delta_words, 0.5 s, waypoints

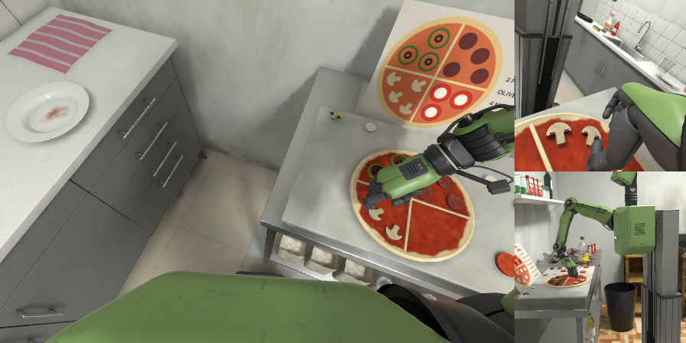R 278 536 195, -6 99 -14, -98 -9 -17, 24, tips 17 19 106, 16 74 108, 6 44 74, -10 40 66. Camera 1532, 0 88 47, 100 0 0

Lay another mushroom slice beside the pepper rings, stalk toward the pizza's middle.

R right 34 up 20 away 36 tipnear 2 cw 23 tipleft 1 open 1t500500500i500502499m500500500r500500500
